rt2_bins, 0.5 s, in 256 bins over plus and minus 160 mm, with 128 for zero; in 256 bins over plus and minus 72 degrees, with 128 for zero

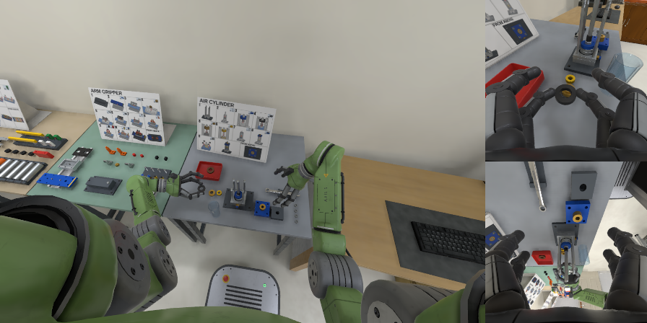R 456 -91 179, 0 41 -91, -100 0 0, 119, tips 18 -68 146, 18 68 147, -18 68 147, -18 -68 147. L 466 264 80, 29 -89 -35, -95 -31 0, 72, tips 18 44 146, 18 -44 146, -18 -24 147, -18 23 148. Base. Camera 105 12 824, 58 8 -81, 14 -99 0

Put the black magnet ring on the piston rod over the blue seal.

0 128 128 128 128 128 128 13 128 128 128 128 128 128 128 128 128 128 128 128 128 99 172 128 128 121 108 128 128 128 128 128 128 128 128 128 128 128 128 128 128 128
